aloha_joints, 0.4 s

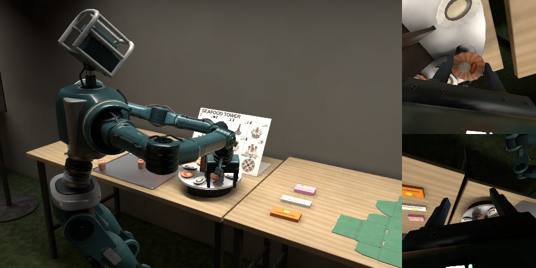R joints 103 82 -109 115 -80 68 -35, 401 -330 947, 13 29 -95, -91 42 0, 82. L joints 72 -13 -78 47 66 -89 54, 506 -107 861, 0 0 -100, -8 -100 0, 59. Torso joints 395. Base. Camera -181 -1388 1543, 40 86 -32, 90 -43 0
[1.249, -0.228, -1.357, 0.826, 1.148, -1.559, 0.945, 0.54, 1.801, 1.430, -1.908, 2.004, -1.403, 1.190, -0.619, 0.75, 0.395, 0.000, 0.000, 0.000]

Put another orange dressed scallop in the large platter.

[1.242, -0.228, -1.360, 0.779, 1.145, -1.537, 0.879, 0.51, 1.801, 1.430, -1.908, 2.003, -1.402, 1.190, -0.620, 0.75, 0.395, 0.000, 0.000, 0.000]
